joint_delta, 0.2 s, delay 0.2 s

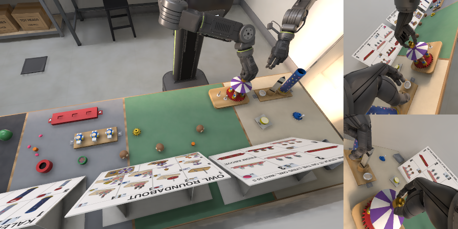R joints 105 15 -107 97 -114 60 -108, 544 53 143, 1 -1 -100, 94 35 1, 10, tips 8 24 105, 17 54 105, 6 38 58, -8 34 52, -18 34 47. L joints 118 66 -120 122 79 -47 31, 486 209 150, 0 0 -100, -86 51 0, 26, tips 13 -20 105, 20 -58 105, 5 -59 105, -9 -34 55, -18 -34 49. Torso joints 633. Base. Camera 977 -424 726, -48 14 -87, 24 97 3

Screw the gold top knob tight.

R500500500500500500500503t506496500i495505500m500500500r500500499l500500500 L500500500500500500500501t499500500m500500500r500500499l500500500 B500500500
